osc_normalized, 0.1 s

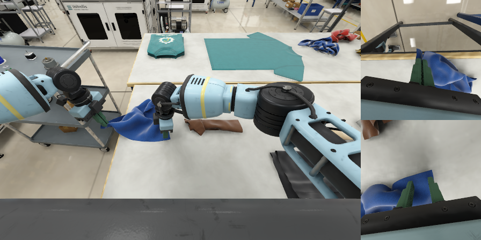R 499 68 843, -1 9 -100, -98 -18 0, 32. L 509 313 895, -6 -20 -98, 96 -27 -1, 2. Base. Head 0 52. Camera 161 0 1360, 62 0 -79, 0 -100 0

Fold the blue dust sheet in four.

[-0.002, -0.001, -0.004, 0.000, 0.000, 0.000, 0.42, 0.000, 0.000, 0.000, 0.000, 0.000, 0.000, 1.00, 0.000, 0.000, 0.000, 0.000, 0.000]
